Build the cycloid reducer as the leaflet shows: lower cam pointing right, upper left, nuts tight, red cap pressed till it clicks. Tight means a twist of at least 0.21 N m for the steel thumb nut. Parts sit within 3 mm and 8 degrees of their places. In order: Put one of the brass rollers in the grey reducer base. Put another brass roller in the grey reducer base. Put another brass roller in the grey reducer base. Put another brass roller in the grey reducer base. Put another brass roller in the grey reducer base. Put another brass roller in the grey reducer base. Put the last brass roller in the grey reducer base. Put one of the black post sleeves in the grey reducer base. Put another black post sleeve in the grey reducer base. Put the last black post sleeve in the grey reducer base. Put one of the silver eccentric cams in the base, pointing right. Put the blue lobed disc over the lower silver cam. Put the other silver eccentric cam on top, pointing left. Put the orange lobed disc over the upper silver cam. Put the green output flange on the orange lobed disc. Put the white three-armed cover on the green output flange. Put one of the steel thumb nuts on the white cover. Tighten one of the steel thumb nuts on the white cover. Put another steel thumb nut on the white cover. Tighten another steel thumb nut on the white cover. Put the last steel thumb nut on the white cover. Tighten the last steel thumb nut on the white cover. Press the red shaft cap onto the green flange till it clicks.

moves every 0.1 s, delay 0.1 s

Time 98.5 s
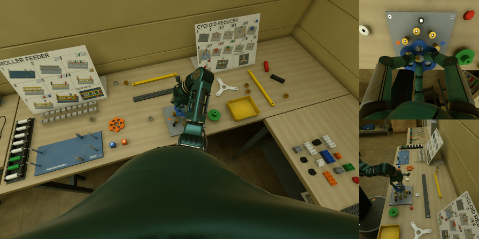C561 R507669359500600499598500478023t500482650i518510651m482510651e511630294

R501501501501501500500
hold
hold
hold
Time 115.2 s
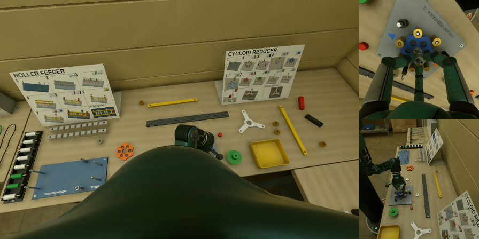C561 R525682307500600500403500475020t500483652i517510652m484509652e500646240

R500511500i478489487m523491487
R500505500i478489487m523491487
Ri477489487m523491487
Ri478489487m523491487
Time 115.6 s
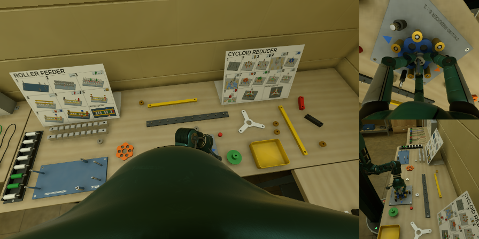C561 R525687306500600500403500475020t500483652i517510652m484509652e499646239

Ri477489487m523491487
Rt500510496i484492492m517494492
R500500501t500503499i495498498m505498498
Rt500499500i501500500m499500500
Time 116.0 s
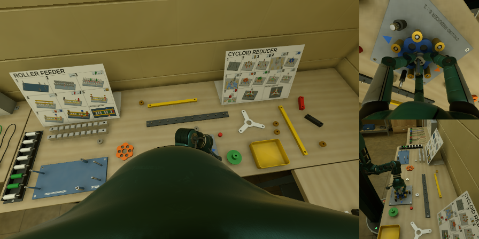C561 R525687306500600500403500475021t500482652i517510652m484509652e499646239

Rt500499500i501501500m499501500
Rt500498500i501501500m498501500
Rt500498500i502501500m498501500
Rt500494500i504502500m495503500
Ri504502500
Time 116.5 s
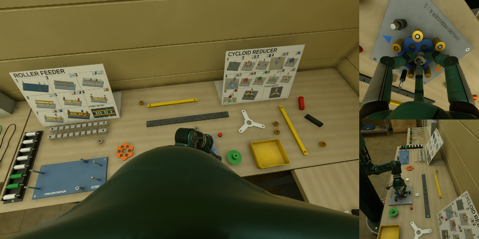C561 R525687307500600500403500475027t500479653i520512653m481511653e499646239

Ri502501500
hold
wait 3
R500499500
R500496500
